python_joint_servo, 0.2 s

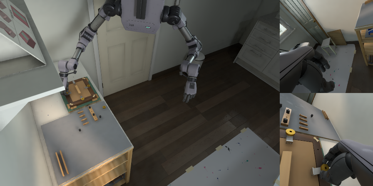R joints -11 39 85 46 -37 -9, 411 -520 63, 2 1 -100, 100 4 2, 17, tips 15 31 124, 22 63 125, 5 64 125, -12 41 58, -27 39 53. L joints -20 42 122 25 -59 24, 401 402 202, 0 -1 -100, -100 1 0, 34, tips 15 -23 124, 23 -71 125, 5 -71 125, -11 -40 66, -27 -38 60. Torso joints 709. Base. Camera 1288 117 1142, -68 -4 -73, -14 99 8
right.servo_j([-0.197, 0.689, 1.481, 0.807, -0.641, -0.155])
right.gripper.move(0.017)
right.move_thumb(0.015, 0.031, 0.124)
right.move_index(0.022, 0.063, 0.125)
right.move_middle(0.005, 0.064, 0.125)
right.move_ring(-0.012, 0.041, 0.058)
right.move_little(-0.027, 0.039, 0.053)
left.servo_j([-0.357, 0.737, 2.130, 0.439, -1.036, 0.421])
left.gripper.move(0.034)
left.move_thumb(0.015, -0.023, 0.124)
left.move_index(0.023, -0.071, 0.125)
left.move_middle(0.005, -0.071, 0.125)
left.move_ring(-0.011, -0.040, 0.066)
left.move_little(-0.027, -0.038, 0.060)
torso.move(0.709)
base.move(0.000, 0.000, 0.000)

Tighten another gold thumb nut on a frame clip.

right.servo_j([-0.210, 0.577, 1.503, 0.287, -0.667, 0.467])
right.gripper.move(0.002)
right.move_thumb(0.015, 0.041, 0.121)
right.move_index(0.022, 0.058, 0.124)
right.move_middle(0.005, 0.059, 0.124)
right.move_ring(-0.012, 0.042, 0.056)
right.move_little(-0.027, 0.039, 0.052)
left.servo_j([-0.355, 0.732, 2.130, 0.437, -1.038, 0.418])
left.move_middle(0.005, -0.071, 0.124)
left.move_little(-0.027, -0.038, 0.059)
